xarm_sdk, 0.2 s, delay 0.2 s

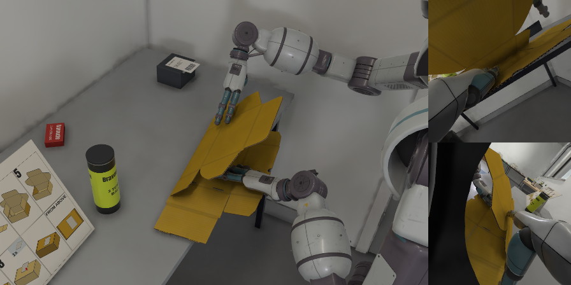R 685 -265 868, -1 3 -100, -12 99 3, 119, tips -2 -32 139, 37 178 119, 6 190 126. L 512 -7 743, 36 -1 -93, -93 -2 -36, 34, tips 67 -129 91, 38 -177 119, 6 -190 125. Base. Camera 173 929 1810, 33 -68 -65, -88 -47 4
right.set_servo_cartesian([684.6, -265.3, 868.4, 178.0, -0.3, -173.2])
right.set_gripper_position(850)
right.move_thumb(-1.9, -32.2, 139.1)
right.move_index(37.0, 178.3, 118.6)
right.move_middle(6.4, 190.0, 125.7)
left.set_servo_cartesian([512.4, -6.6, 743.0, -158.6, -0.9, -89.0])
left.set_gripper_position(242)
left.move_thumb(66.7, -129.4, 91.3)
left.move_index(37.8, -177.2, 119.3)
left.move_middle(6.1, -190.3, 125.4)
base.move(0.0, 0.0, 0.0)

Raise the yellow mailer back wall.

right.set_servo_cartesian([671.3, -268.5, 858.1, 179.1, 0.0, -176.6])
right.move_thumb(-1.7, -34.8, 137.5)
right.move_index(37.7, 176.8, 120.0)
right.move_middle(6.7, 189.4, 126.1)
left.set_servo_cartesian([513.2, -4.7, 730.6, -163.5, -1.2, -88.4])
left.set_gripper_position(135)
left.move_thumb(66.7, -129.4, 92.3)
left.move_index(37.7, -175.0, 122.1)
left.move_middle(4.0, -173.2, 141.5)
base.move(0.2, 0.0, 0.0)
